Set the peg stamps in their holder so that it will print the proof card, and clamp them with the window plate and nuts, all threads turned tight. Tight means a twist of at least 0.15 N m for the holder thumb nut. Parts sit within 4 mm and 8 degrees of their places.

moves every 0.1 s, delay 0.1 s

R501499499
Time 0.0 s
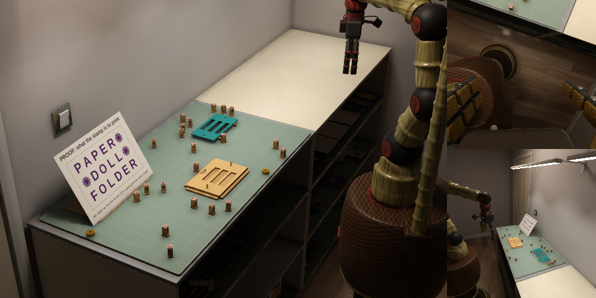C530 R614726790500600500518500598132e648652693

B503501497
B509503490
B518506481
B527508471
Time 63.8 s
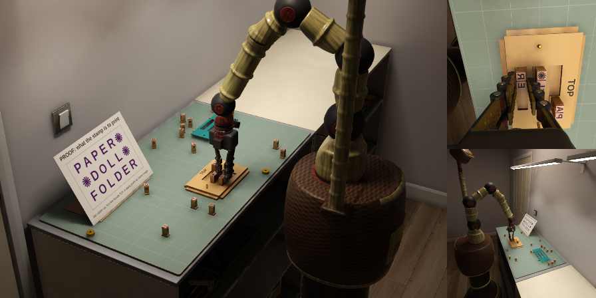C530 R502808743500600500414500551019e554652723

R500483502
R498481504500501500500
R491485511500504500500
R481492521500508500500
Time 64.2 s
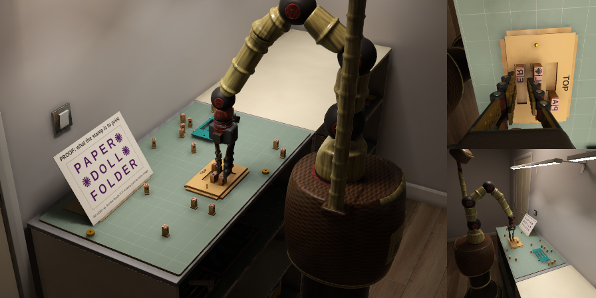C530 R501802744500600500415500552019e558649722

R468498533500513500500
R458499543500516500500
R453499549500518500500
R452499551500519501500
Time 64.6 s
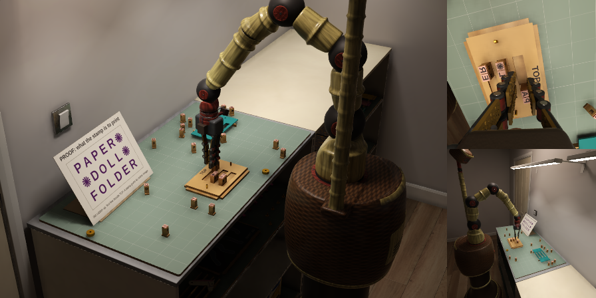C530 R487801758501600500426501567019e550652728

R453499551501520501500
R452498551501520501500
R451498551501520501500
R451499551501520501500
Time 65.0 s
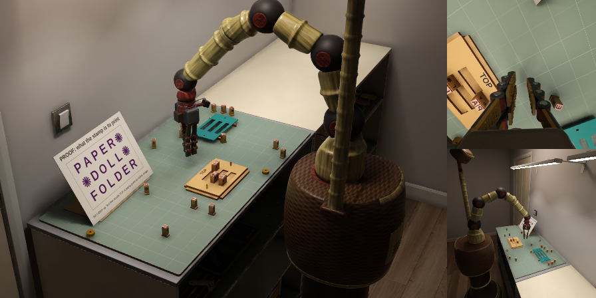C530 R467801779501600499447501585019e537662740

R451499551501520501500
R451499551501519501500
R454499549502518501500
R459499544502517501500
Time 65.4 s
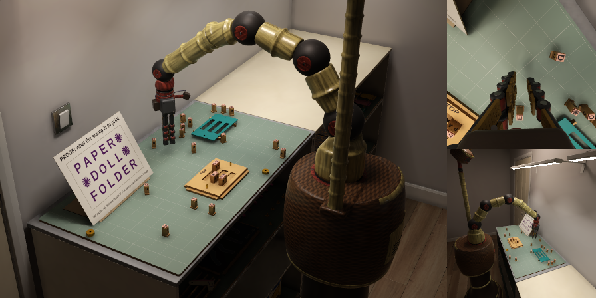C530 R447802800501600499472501596019e525676752

R468498534501514501500
R480498522501509501500
R491498510
R498497503501501502500
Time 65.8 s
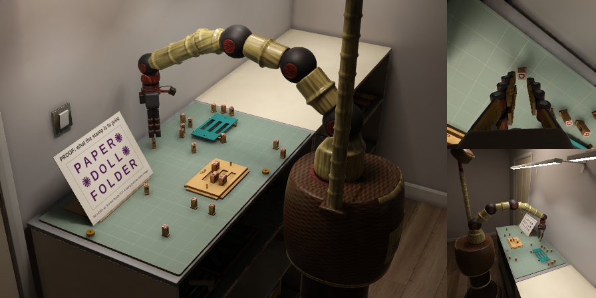C530 R435802813501600499489501599019e516691760

R500497500
hold
hold
hold
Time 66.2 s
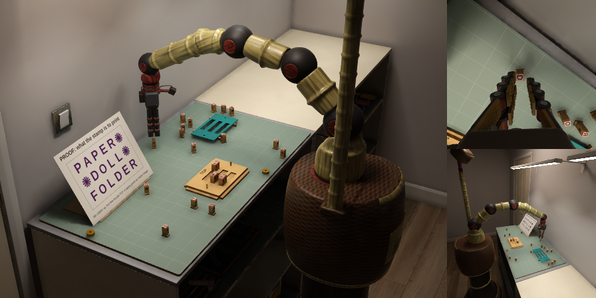C530 R434801813500600500489500599019e516691760

hold
R500501498500501500507
R499506496
R500514496
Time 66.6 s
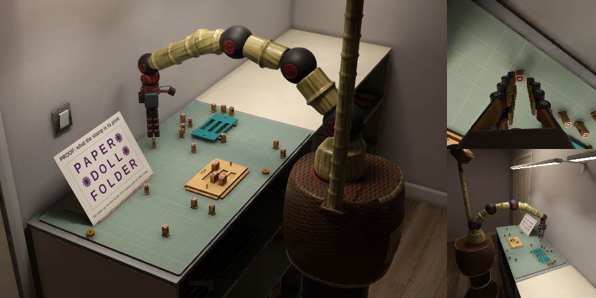C530 R434802813500600500489500599019e516691760

R501519498
R502517500
R502511500
R502503500
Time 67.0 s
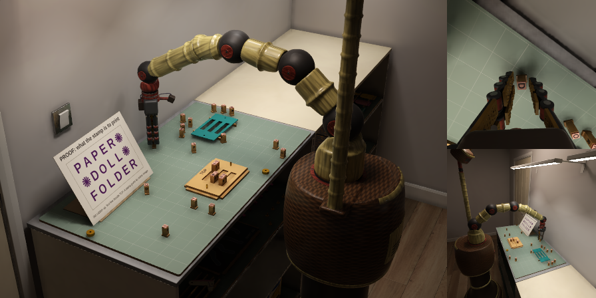C530 R433810812500600500490500599026e514695761

hold
hold
hold
R501499500
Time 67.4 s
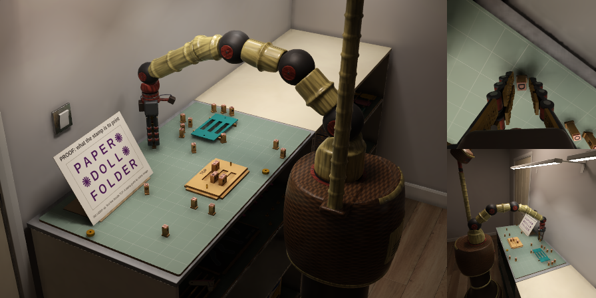C530 R434810812500600500490500599026e514696761

R501499500500500500484
hold
hold
hold
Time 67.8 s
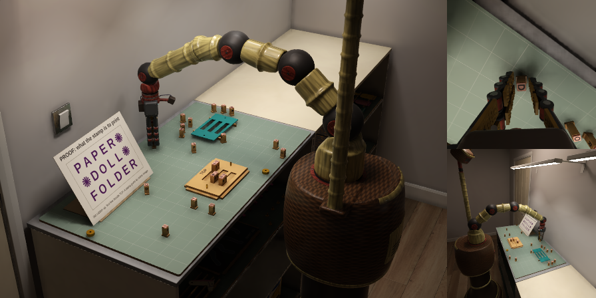C530 R433810812500600500490500599024e514696761

hold
hold
hold
R501498500500500500494
R501494500
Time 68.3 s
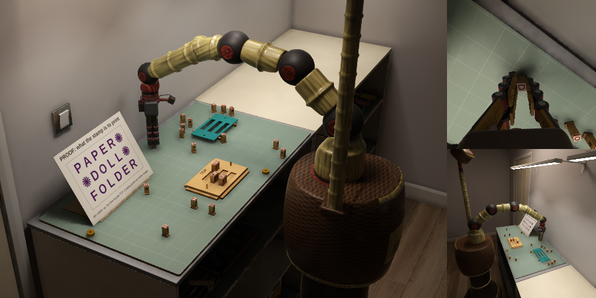C530 R433810812500600500490500599015e514696761

R502488500
R502477500
R502465499
R505463496500504500500
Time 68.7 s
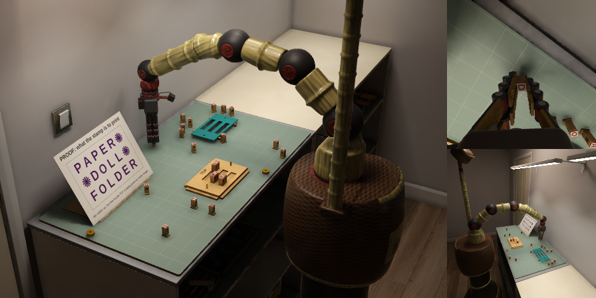C530 R433806812500600500490500599015e515694761

R511472490500510500500
R524486480500520499500
R536494469500531499500
R546496459500540500500
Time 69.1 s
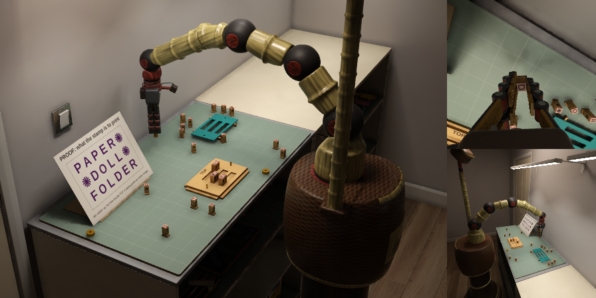C530 R438796808500600500504500600015e519683757

R553496453500545500500
R555496451500547499500
R555498452499548499500
R554499452499548499500
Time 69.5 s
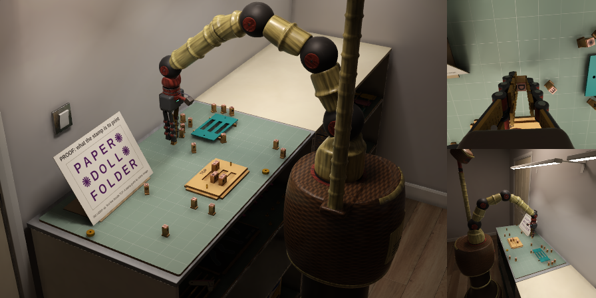C530 R455795793499600501553500585015e532666746

R554499452499548499500
R554498452499548499500
R555498452499548499500
R554497453499547499500
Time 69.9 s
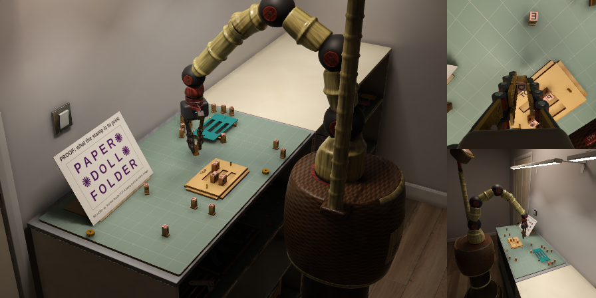C530 R479796771500600501597500525015e546654734

R552498454499546500500e534486476
R544499462499539500500
R533501471499529499500
R520505484499518499500
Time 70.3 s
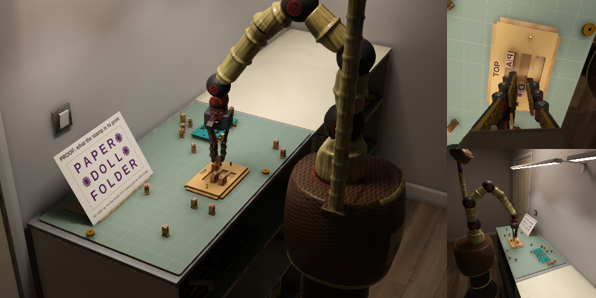C530 R500796752499600501593501464015e561647723

R509516493499509499500
R503521499
R501518500
R501509500
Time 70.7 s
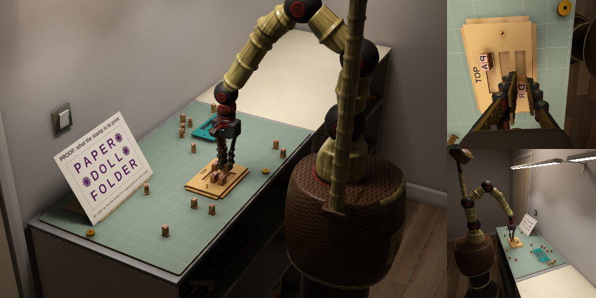C530 R505801747501600500586499448015e560648723

hold
hold
hold
hold
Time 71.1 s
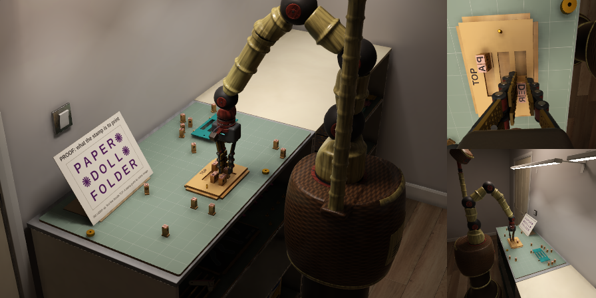C530 R505804747500600500586500449015e559649724

R500502500e490500505
R500505499e488501504
R500505499e490502504
R501505499e494504502
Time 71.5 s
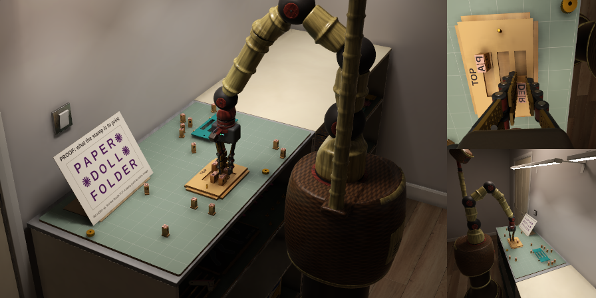C530 R504805747501600500586499449015e556649724

R501502500500500501500e496503502
R502502500e496503502
R502502500e495503502
R501502500e495503502
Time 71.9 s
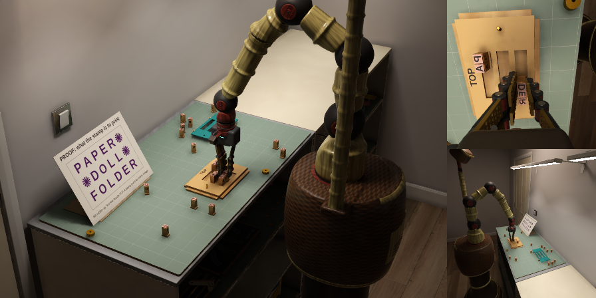C530 R504807747500600500586500449015e555650725

R500501500e496503501
R500500499e497502501
Re497501500
hold
